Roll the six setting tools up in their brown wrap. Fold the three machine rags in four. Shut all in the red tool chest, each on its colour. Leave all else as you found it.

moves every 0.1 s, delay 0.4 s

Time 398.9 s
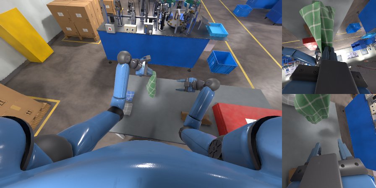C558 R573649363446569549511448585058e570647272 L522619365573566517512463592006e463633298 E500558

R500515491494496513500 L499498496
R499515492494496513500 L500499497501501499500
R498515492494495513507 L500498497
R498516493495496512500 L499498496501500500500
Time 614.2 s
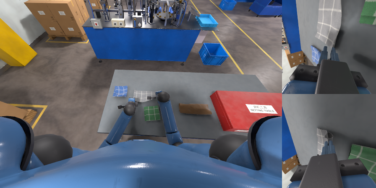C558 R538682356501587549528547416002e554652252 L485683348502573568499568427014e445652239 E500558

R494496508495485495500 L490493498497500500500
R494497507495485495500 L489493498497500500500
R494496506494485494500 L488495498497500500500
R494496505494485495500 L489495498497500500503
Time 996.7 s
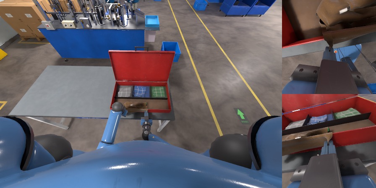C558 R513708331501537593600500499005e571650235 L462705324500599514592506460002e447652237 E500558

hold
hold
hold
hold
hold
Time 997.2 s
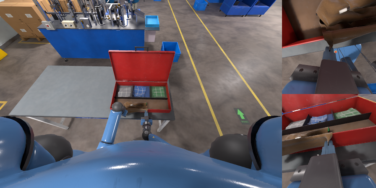C558 R513708332501537593600500499002e571650235 L462705324500599514592506460002e447652237 E500558

R501497500498501500500 L500497500
R501493497496501500500 L500494500501500500500
R500491495494501500500 L499492499
R500489494493501500500 L499490499502500500500
R499487495492500500500 L500489500502500500500
R500486497492500499500 L501489500502501500500
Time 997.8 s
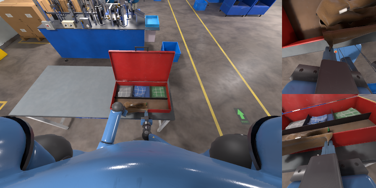C558 R513707331501538592600500499002e571650235 L462704324500599514592506460002e447652237 E500558

R500487499491500499500 L500489501503501499500
R500487500490499500500 L499490503503500499500
R500486501490499500500 L499491504503500499500
R500487501491499500500 L499491504503500499500
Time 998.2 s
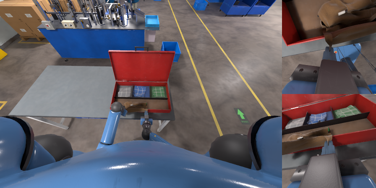C558 R513703329501548588600500498002e574649233 L462700323500599517592506460002e446652235 E500558

R499487501491499500500 L499491504502500499500
R499488502491498500500 L500492506502501499500
R500489505491498500500 L500492508502502499500
R500489507491498499500 L500492510502502500500
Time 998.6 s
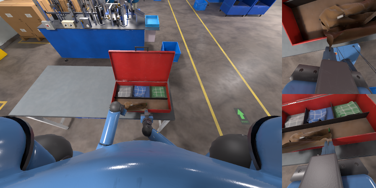C558 R513697329501560580600499499002e573649231 L462696324502598521591507460002e446651234 E500558

R500489509491498499500 L500492512
R500490511492497499500 L499493512501502500500
R501492512492497499500 L499494512
R501493513492498499500 L500495513502502500500
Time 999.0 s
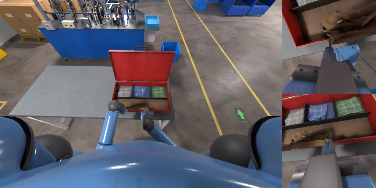C558 R513692330499571570600499502002e570650232 L462692327504597524591507458002e447652235 E500558

R500495513492497499500 L500497513502502500500
R500497512492496499500 L500497514501503500500
R501497513493496499500 L501497514500503500500
R501497513494496499500 L501498514500503500500
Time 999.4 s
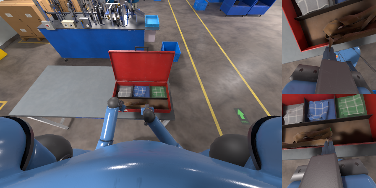C558 R513688334497580560600499507002e563651236 L461689332505597526590507456002e448652240 E500558

R500498513494496499500 L500499514500503500500
R500499513493496499500 L500498515501503500500
R500499513493496498500 L499499514500503500500
R500500513494495498500 L499500514499503501500
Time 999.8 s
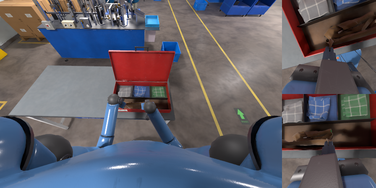C558 R513686340495587550599498513002e557652244 L462688339506596527588508453002e448652246 E500558

R501501514494494498500 L500501513499503501500
R501501514494494498500 L500501512499503501500
R500501512495495498500 L500501512
R500502510496496498500 L500502510499502501500
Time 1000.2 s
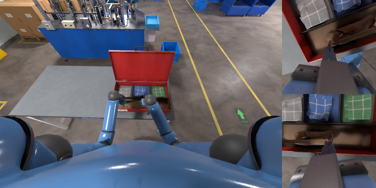C558 R513686346494591540598498519002e552652254 L461687345507596527585508449002e449652252 E500558

R500502507497496499500 L500502508
R499501505497497499500 L499502506500502500500
R500500503
hold
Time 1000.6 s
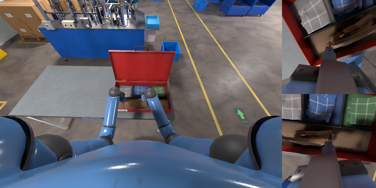C558 R513686352494595531596497528002e548650263 L461688351507597525583508445002e450651258 E500558

hold
hold
hold
hold
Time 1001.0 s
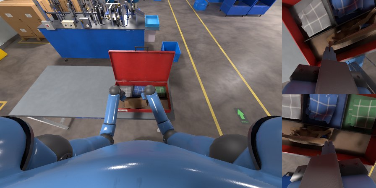C558 R513687354494596527595497532002e547649267 L461689353507597524582508443002e450650261 E500558

hold
hold
hold
hold
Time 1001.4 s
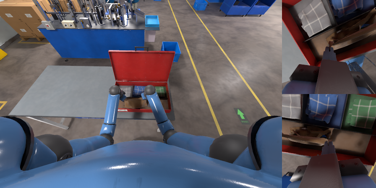C558 R513687354494596527595497532002e547649267 L461689354507597524582508443002e450650261 E500558

hold
hold
hold
R499500496501500500500 L500500497499499500500
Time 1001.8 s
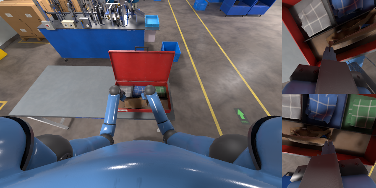C558 R513687354494596527595497532002e547649267 L461689353507597524582508443002e450650261 E500558

R499500492503501501500 L500499492499498500500
R499499488504503502500 L501499488500497499500
R499498485504504502500 L502499486500496499500
R499499484504503501500 L501499485500496499500
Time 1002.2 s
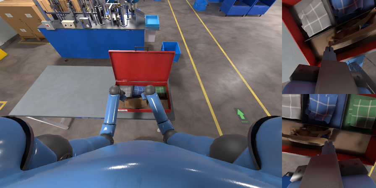C558 R513687354494596527595497532002e547649267 L461689353507597524582508443002e450650261 E500558

R499500484504503501500 L500500485499496499500
R500501485504504502500 L500501485499496499500
R500501486504504502500 L500501486500497499500
R500501486505503502500 L500501485500497499500
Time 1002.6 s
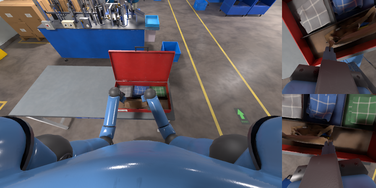C558 R512687349493594532596498528002e549651260 L461689349507597524584507447002e449651257 E500558

R501502485505503502500 L500502484500497500500
R501503485505504502500 L500503485499497500500
R501503486505504502500 L499503485499497500500
R501504486505503502500 L499504486500497500500
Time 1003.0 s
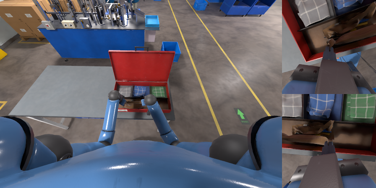C558 R512687343493592538597498522002e553652252 L461689342507597524587506452002e449652251 E500558

R500505487505503501500 L500505487500497500500
R500506487506503501500 L500506488500497500500
R500506488506503502500 L500507489500497500500
R500508488506503503500 L501509488500496500500
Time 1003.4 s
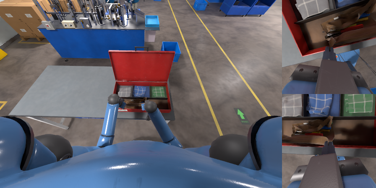C558 R512688337492588546599500517002e558652243 L461690336506597523590505456002e448652245 E500558

R500510489506503502500 L501510488500496500500
R500512491506503502500 L501511490500497500500
R500512492506502502500 L500512492500497500500
R501512495506502502500 L500512493499497500500
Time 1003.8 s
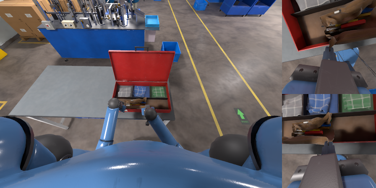C558 R512691331493584554599501512002e564651235 L461693330505597524592505460002e447652238 E500558

R501511497505502501500 L500511495500498499500
R500509498503501501500 L500509497500498499500
R500506499502501501500 L500506498
R500504499 L500503499
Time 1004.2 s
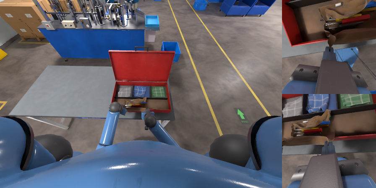C558 R512696327492578562600503508002e569650230 L462698326503597524594505465002e446651233 E500558

hold
hold
hold
R501501500 L500501499
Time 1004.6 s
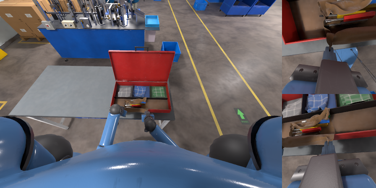C558 R512700326492574566600505506002e572649229 L462702324504597524594504468002e446651231 E500558

R501503500 L501502499
R500504498 L500504498
R500505497 L499505497
R500506497 L500505497
R500506498 L500504497
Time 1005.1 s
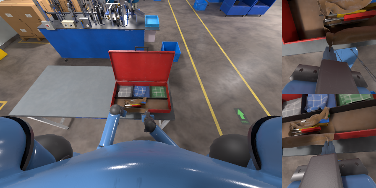C558 R513701325492574566600505506002e572649229 L462703324504597524594504468002e446651231 E500558

R501505498 L500504497501499500500
R501504498 L500504498
R501504498 L500503498
R500503499 L500502498
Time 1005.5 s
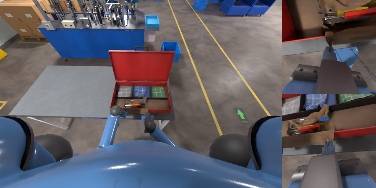C558 R513704324492574566600505506002e572649229 L462705323504597523594504468002e445651230 E500558

R500502500
hold
hold
hold
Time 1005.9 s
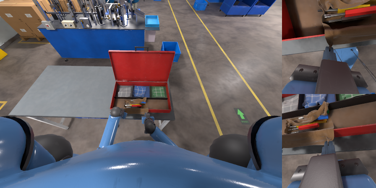C558 R513706324492574566600505506002e573649228 L462706322504597524595504468002e445651228 E500558

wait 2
R500500499 L499500499
R500501498 L499501498
R500502496 L499503496
R500502495 L499503495499500501500
R500502495 L499503495
R500503495 L499503496500500500500
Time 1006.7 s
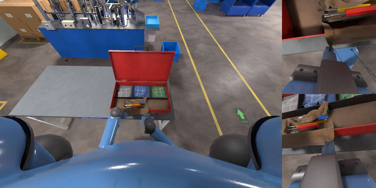C558 R513706324492574566600505506002e573649228 L462707321504597524595504468002e445651228 E500558

R500503496 L500503496
R500502497501501500500 L500502496
R500501497 L500501496
R499501498 L500501498
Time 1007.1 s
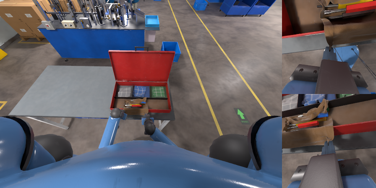C558 R513707322492574566600505506002e574649228 L462708319503597524595505468002e445650227 E500558

hold
R500500500 L500500500
hold
hold
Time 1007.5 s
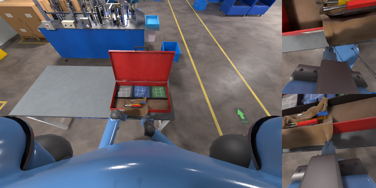C558 R513708320493574567600505505002e575648228 L462709318503597524595505468002e444650225 E500558

R501497500 L500497501
R501494501499500501500 L500495502
R501492502 L499494503
R500491503 L499493504
R500492504 L499492505
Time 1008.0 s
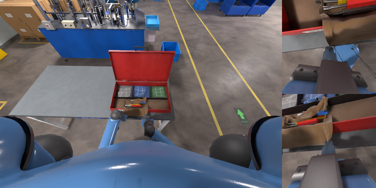C558 R512708320493574567600505505002e575648228 L462709318503597524595505468002e444650225 E500558

R500493505 L499493506
R501494506 L499493506
R501495507 L499493507
R500496507 L500494507
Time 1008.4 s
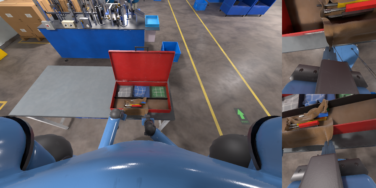C558 R513705321492574566600506506002e575648228 L462706319503597524595505468002e445650226 E500558

R500496506 L500496506
R500497504 L500497505
R500498503500500500500 L500498504
L500499502
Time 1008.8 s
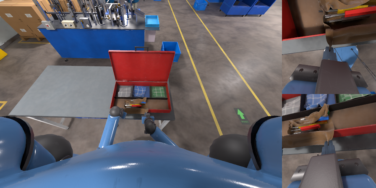C558 R513702323492574566600506506002e573649228 L461703322503597524595505468002e445651229 E500558

hold
R501500500
hold
R500500500500500500520 L499500500500500500520
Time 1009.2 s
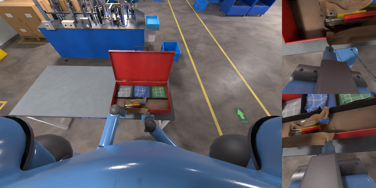C558 R513701325492574566600506506002e572649229 L461702324503597524595505468002e446651231 E500558

R500500500
hold
hold
hold
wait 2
